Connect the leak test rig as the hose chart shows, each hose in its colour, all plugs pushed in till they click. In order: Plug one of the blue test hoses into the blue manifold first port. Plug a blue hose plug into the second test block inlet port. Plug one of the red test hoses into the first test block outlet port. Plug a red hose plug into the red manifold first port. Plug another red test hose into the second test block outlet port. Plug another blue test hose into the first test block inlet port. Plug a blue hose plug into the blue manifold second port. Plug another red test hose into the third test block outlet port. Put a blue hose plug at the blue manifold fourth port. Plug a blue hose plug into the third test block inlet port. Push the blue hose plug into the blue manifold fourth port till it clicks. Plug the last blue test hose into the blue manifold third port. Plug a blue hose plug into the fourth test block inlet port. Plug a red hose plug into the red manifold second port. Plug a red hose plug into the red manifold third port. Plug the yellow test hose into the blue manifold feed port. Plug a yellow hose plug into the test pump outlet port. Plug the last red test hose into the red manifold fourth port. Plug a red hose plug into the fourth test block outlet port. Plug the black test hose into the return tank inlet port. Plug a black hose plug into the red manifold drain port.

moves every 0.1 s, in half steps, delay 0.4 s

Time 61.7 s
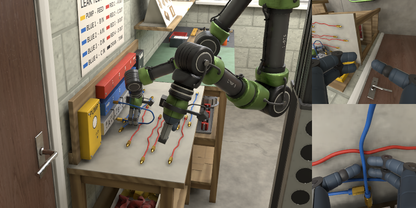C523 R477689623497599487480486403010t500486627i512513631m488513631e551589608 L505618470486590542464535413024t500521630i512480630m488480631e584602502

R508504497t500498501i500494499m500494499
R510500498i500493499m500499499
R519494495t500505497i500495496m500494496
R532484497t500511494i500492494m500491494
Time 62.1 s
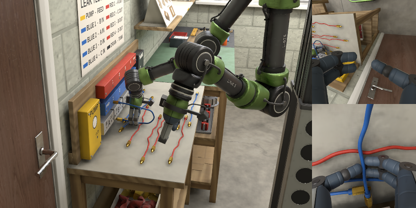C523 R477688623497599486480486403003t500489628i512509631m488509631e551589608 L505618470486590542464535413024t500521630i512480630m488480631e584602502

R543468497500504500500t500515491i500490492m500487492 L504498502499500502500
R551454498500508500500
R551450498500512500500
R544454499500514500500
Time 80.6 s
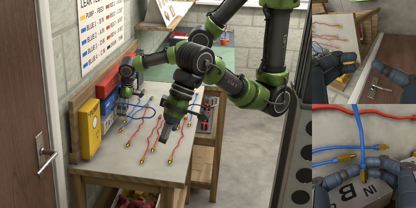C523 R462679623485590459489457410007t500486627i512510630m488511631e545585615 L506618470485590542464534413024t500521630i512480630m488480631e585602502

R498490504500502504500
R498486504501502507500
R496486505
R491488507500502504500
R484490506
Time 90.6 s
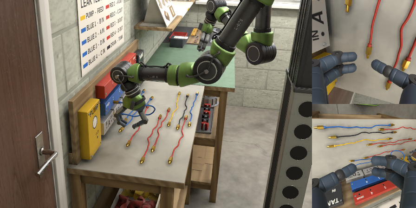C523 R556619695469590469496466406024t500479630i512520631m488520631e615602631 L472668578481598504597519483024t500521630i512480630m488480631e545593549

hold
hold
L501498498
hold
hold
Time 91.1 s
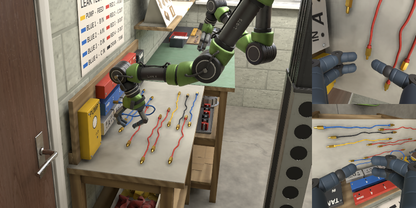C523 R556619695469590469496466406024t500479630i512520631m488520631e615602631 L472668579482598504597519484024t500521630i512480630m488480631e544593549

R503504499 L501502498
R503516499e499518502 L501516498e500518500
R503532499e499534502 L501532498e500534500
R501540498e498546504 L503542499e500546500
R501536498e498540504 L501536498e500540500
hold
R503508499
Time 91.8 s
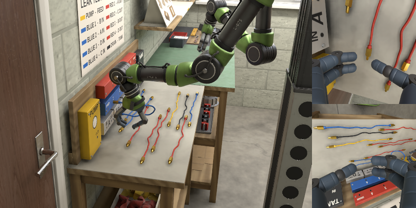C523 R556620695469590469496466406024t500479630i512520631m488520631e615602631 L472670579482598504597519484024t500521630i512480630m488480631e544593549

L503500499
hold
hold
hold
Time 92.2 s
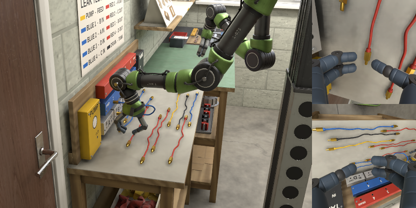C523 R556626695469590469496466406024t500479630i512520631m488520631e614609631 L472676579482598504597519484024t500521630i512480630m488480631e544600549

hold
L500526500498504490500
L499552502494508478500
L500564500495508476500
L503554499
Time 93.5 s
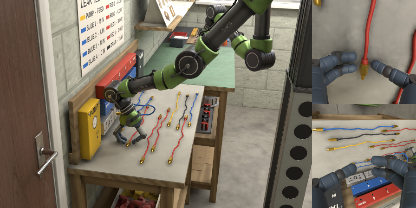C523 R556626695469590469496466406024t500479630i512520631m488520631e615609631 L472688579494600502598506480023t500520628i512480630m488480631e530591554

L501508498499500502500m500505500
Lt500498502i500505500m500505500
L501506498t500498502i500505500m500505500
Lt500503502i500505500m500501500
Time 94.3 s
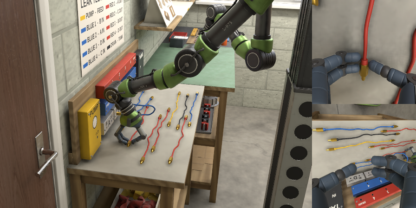C523 R556626695469590469496466406024t500479630i512520631m488520631e614609631 L473688579494600501598506480012t500515627i512487630m488486631e529590555

L503488497t500490496i500506496m500509496
L502478496t500487493i500509495m500511495
L503464497t500493497i500506497m500507497
L504448500t500495498i500506497m500507497
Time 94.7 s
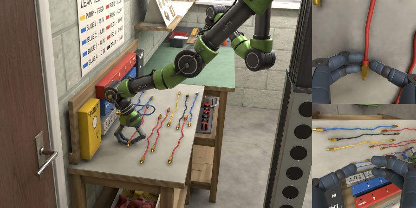C523 R556626695469590469496466406024t500479630i512520631m488520631e614610631 L472688579494600501598507480012t500517627i512491631m488486630e529591554

L504450500
L504468500t500495498m500508496
L503486499t500493497i500507496m500509495
Lt500494498i500506497m500508496
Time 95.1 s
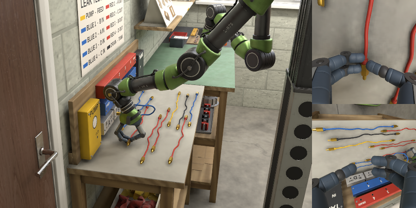C523 R556626695469590469496466406024t500479630i512520631m488520631e614610631 L472685579493600501598507480004t500512625i512493629m488490630e532593553

hold
hold
R503498499
R503488499e499490502 L503486499e495486502
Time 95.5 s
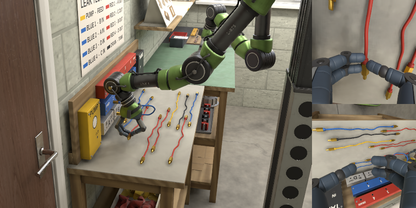C523 R556626695469590469496466406024t500479630i512520631m488520631e614609631 L473679579493600501598507480003t500512626i512493629m488490631e536595552

R503472499e499474502 L503472499e495470502
R503458499e499460502 L501458498e495456502
R503458499e500458500 L503458499e495454502
R502470496e500470500 L503468499e496466500
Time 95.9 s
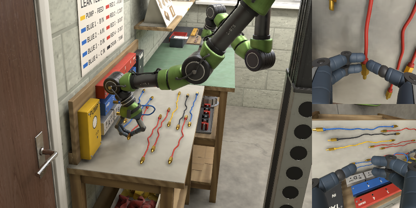C523 R556626695469590469496466406024t500479630i512520631m488520631e614609631 L472679579493600501598507480003t500512627i512493630m488490631e536595552

L503484499
hold
L501498498
R502498501
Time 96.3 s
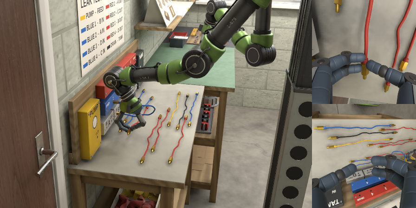C523 R556620695469590469496466406024t500479630i512520631m488520631e614604631 L472672579493600501598507480003t500512627i512493630m488490631e536590552

hold
R503498499
R502500496
R495506491501504498500 L510500498502498505500
R485518485501508498500 L519502495503496512500
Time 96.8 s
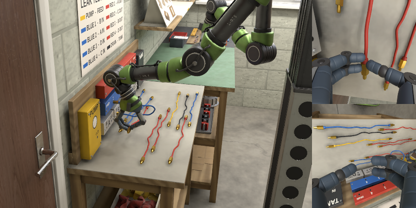C523 R556619695469590469496466406024t500479630i512520631m488520631e615602631 L472672579493600501598507480003t500512627i512493630m488490631e536588552

R471534472504516495500 L538504488504496515500
R460550461505524493500 L554502482504494515500
R445564450506532492500 L576500476503486512500
R434572445504538491500 L591500472502478512500
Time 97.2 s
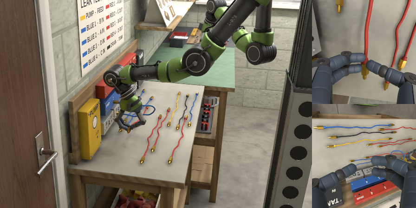C523 R555619694469590469495466406024t500479630i512520631m488520631e615602631 L473671579493600502598507480003t500512627i512493630m488490631e536588552

R425580441505540489500 L605502474500470509500
R420584439506542487500 L614504473498464506500t500492496i500508496m500510494
R418586434504542486500 L619504471496460500500t500491495i500509495m500511494
R418584432503544488500 L624504467493458495500t500489494i500510494m500512493
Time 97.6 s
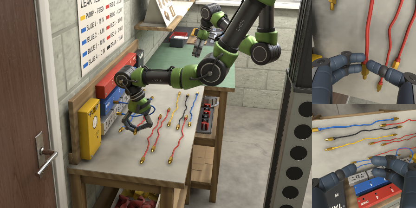C523 R549627689469592475482468407024t500479630i512520631m488520631e620601629 L480672577484599503597516485003t500512627i512493630m488490631e551596547

R419580430501544487500 L624502467493458491500
R417574431499544487500 L620500469492460488500
R413568429499544487500 L607498470492464488500t500491495i500508495m500511493
R411562429497544488500 L590496474491470490500t500490494i500509495m500512493
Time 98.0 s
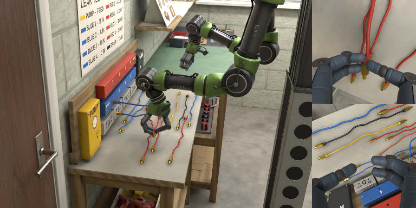C523 R535641679471595485458473413024t500479630i512520631m488520631e620602636 L499673572480598498598520504003t500512627i512494630m488490631e572602539

R410558426497544488500 L569498482494478493500t500491495i500508495m500511493
R410556426494542489500 L548498490497484497500t500493496i500507496m500509494
R416556433493540491500 L526500496498492499500
R427552442495536491500
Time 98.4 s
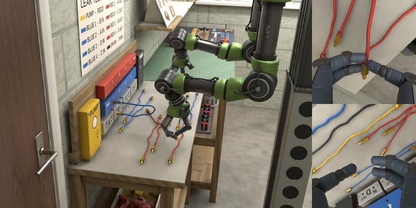C523 R521655667476597493434478428024t500479630i512520631m488520631e607603642 L520673567487599490595515527003t500512627i512494630m488490632e588603532

R445538456495528491500 L504498500t500493497
R462522468497520492500
R481510483
R492502492
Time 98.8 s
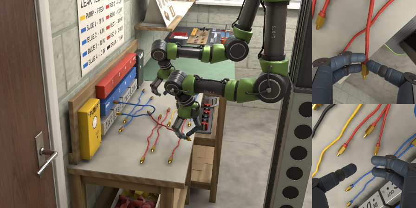C523 R505666654482598496417483447024t500479630i512520631m488520631e587600643 L529673564491599486592514537003t500512627i512494630m488490632e595602528

hold
hold
hold
R502504501
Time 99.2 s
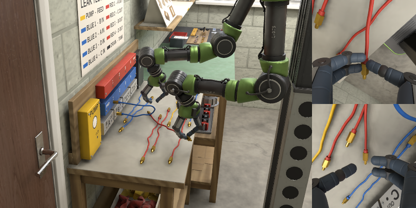C523 R497671648486599497410486460024t500479630i512520631m488520631e574596642 L529673564491599485592514537003t500512627i512494630m488490632e595602528

R495524502500506496500
R488550502501510492500
R483566499500514489500
R484570497500514489500
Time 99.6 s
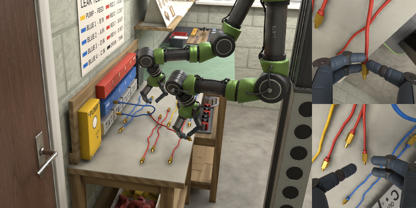C523 R497671648486599497409486460024t500479630i512520631m488520631e573596642 L530673564491599485592514537003t500512627i512494630m488490632e595602528

R490560498500510491500
R497548497500506496500
R503534499
R504522500
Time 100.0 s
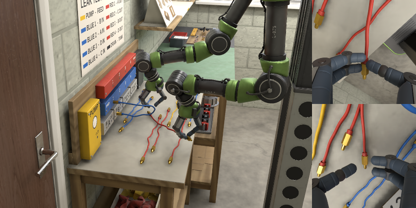C523 R495678648490599497407490464024t500479630i512520631m488520631e566593642 L530673564491599485592514537003t500512627i512494630m488490632e595602528

R504512502
R502510501 L502500501
hold
Rt500502503i500495500m500495500
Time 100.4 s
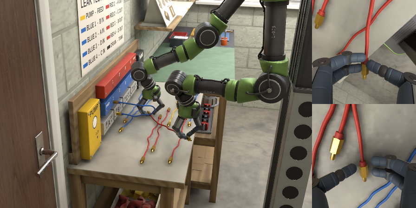C523 R493688647494600498405494469024t500479630i512520631m488520631e554586642 L529673564491599485592514537003t500512627i512494630m488490632e595602528

Rt500502502
Ri500495500m500495500
Rt500502502i500495500m500495500
Rt500502502i500495500m500495500
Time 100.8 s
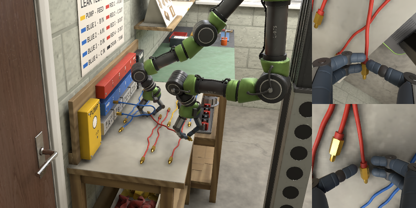C523 R494689648494600498405494469023t500481627i512520631m488520631e552584642 L530673564491599485592514537003t500512627i512494630m488490632e595602528

Rt500502502i500495500m500495500
Rt500497502i500494499m500500499
R503504499t500500501i500498499m500498499
R503500499t500505498i500495497m500494497
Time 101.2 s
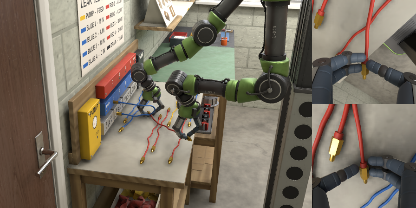C523 R494689648494600498405494469014t500483627i512515631m488515631e552584642 L530673564491599485592514537003t500512627i512494630m488490632e595602528

R504496500t500511495i500492495m500490495
R503490499t500512493i500491494m500489494
R503482497t500512493i500491494
R504472495t500510495i500491495m500490495
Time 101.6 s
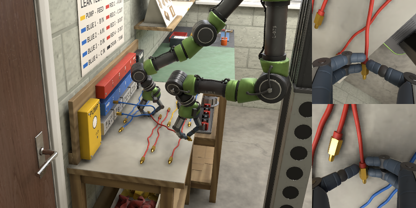C523 R493689648494600498405494469011t500484627i512510631m488513631e552584642 L530673564491599485592514537003t500512627i512494630m488490632e595602528

R507456490i500491495
R506442485i500490495m500490495
R507452488
hold
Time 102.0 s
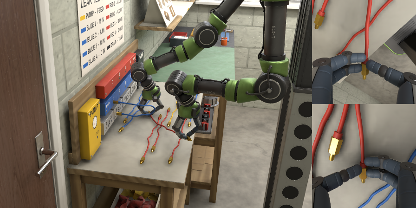C523 R493688647494600498405493469004t500488625i512509630m488510630e555586642 L529673564491599485592514537003t500512627i512494630m488490632e595602528

hold
R503498499
hold
hold
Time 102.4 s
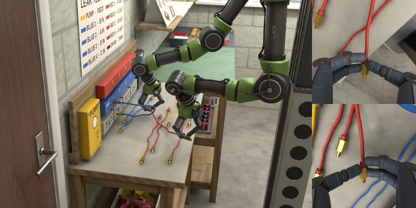C523 R494680645494600498405493468004t500488626i512509631m488510630e561591641 L530673564491599485592514537003t500512627i512494630m488490632e595602528

R503490499499494502500 L497492501499506502500
R503478499500486504500 L491486505500512504500
R501456498499472508500 L478476510502524512500
R499436497497460512500 L465468515502536520500
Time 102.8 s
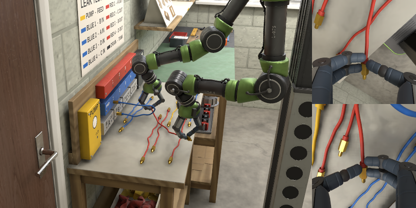C523 R494679645494600498405493469004t500488626i512509631m488510630e562591641 L529673564491599485592514537003t500512627i512494630m488490632e595602528

R496422494497448516500 L453460523501550527500
R494418493497444516500 L444454528502558529500
R491422490498444514500 L436454531502564529500
R487430490498450510500 L430460531502568525500
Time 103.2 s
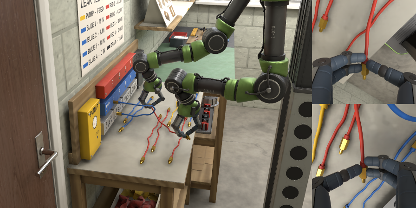C523 R494675645492600497408491462004t500488626i512509631m488510630e565593641 L528671565488598486594516531003t500512627i512494630m488490632e594602528

R484440487498456506500 L427466533501570522500
R483448484498462504500 L426472535499570517500
R481456483497468501500 L426474540499570513500
R479460482498474499500 L424476543497570507500
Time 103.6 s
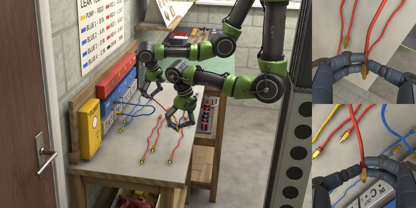C523 R493662644485598491426482435004t500488626i512509631m488510631e574597640 L518664569469595495595531500003t500512627i512494630m488490632e593602528

R476466479499478497500 L424480545497570501500
R475472478499480497500 L420486548497568497500
R474482475499478497500 L419492550499568497500
R472488475496478498500 L421498551504568500500
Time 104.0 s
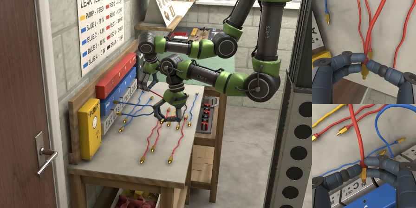C523 R490653641485598486444480420004t500488626i512509631m488510631e575597640 L504658576460591511583541462003t500512627i512495630m488490632e586603532

R473496473496476500500 L424506550508568501500t500492496m500510494
R473500473497476503500 L427512547512568503500t500491494i500508495m500511493
R475504472497474503500 L434522546514568504500t500489494i500509495m500512493
R474506474496474505500 L441532544514566504500t500489493i500509494m500513492
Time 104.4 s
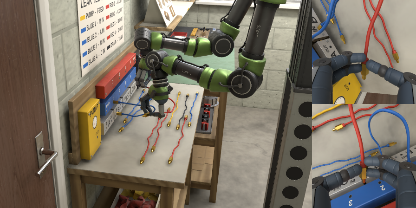C523 R485648638488598483455480413004t500488626i512509631m488510631e570595638 L490656584468591525561540432002t500512627i512495630m488490632e573602540

R474506474494476504500 L450546544514566504500
R475508476495478502500 L458558541514564502500i500509494
R479504478497480503500 L467566536513562499500
R483502479497482501500 L474568530512558498500
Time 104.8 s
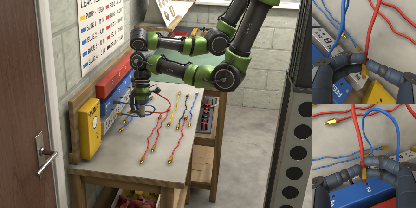C523 R480648633491597480468478408004t500488626i512509631m488510631e566593637 L477658593481589541529545416002t500512627i512495630m488490632e560599546

R489498484497486501500 L479558524509546500500
R494496489 L479544517507534499500
R498496495499496502500 L482524512504518500500
L484510506502508501500
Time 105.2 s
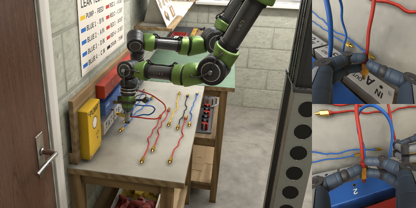C523 R475649628493597476481475405004t500488626i512509631m488510631e562591636 L469668600499585553495553415002t500512627i512495630m488490632e548594550

L492502503
Lt500492496i500507496m500510494
Li500506496
hold
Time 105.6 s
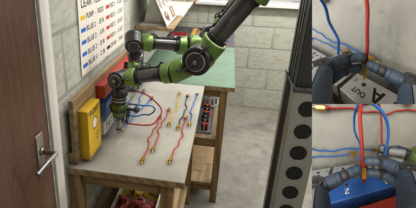C523 R474649626494596474488474404004t500488626i512509631m488510631e561590635 L465676604513582556476557421002t500512627i512495630m488490632e536587555

hold
hold
hold
hold
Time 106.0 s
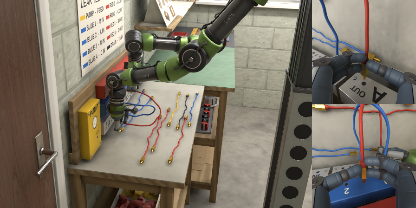C523 R474649626494596474488474404004t500488626i512509631m488510631e561590635 L464677604513582556475557422002t500512627i512495630m488490632e534586556

hold
L497494503499498497500
L489490504499494493500
L485490504
L486494503
L488498503500494504500
L503498499500500500500
hold
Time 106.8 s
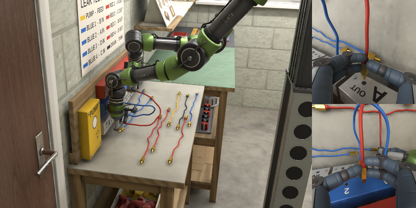C523 R474649626494596474488474404004t500488626i512509631m488510631e561590635 L463676605514582556477557421002t500512628i512495630m488490632e532584557

hold
hold
hold
L511496496
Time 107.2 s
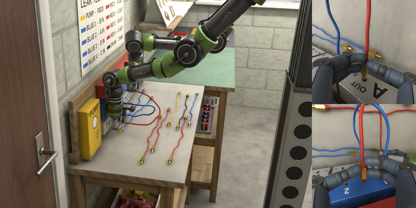C523 R474649626494596474488474404004t500488626i512509631m488510631e561590635 L462676605514582556479557421002t500512628i512495630m488490632e529582557

L517496492
L518498493
hold
hold
hold
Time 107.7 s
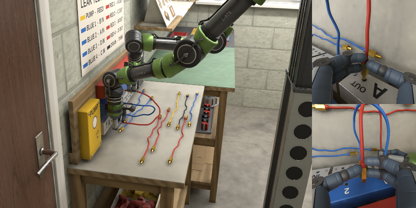C523 R473649626494596474488474404004t500488626i512509631m488510631e561590635 L462676605514582556479557421002t500512628i512495630m488490632e529582557

hold
hold
L498496499
L494494499
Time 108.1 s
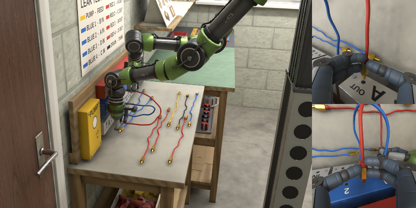C523 R474649626494596474488474404004t500488626i512509631m488510631e561590635 L464676604514582556479557421002t500512628i512495630m488490632e532585556

L488494502501500498500
L488496503500500500500
L485496504500496504500
L488498503502492512500
L489498504
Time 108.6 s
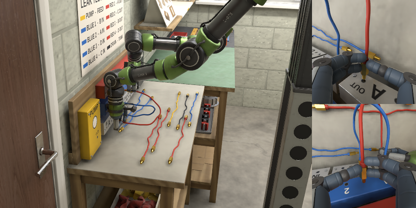C523 R474649626494596474488474404004t500488626i512509631m488510631e561590635 L463676604515582556479557421002t500512628i512495629m488490632e531584556

hold
Lt500490495i500508496m500511493
Lt500489493i500509495m500512492
Lt500488493m500513492
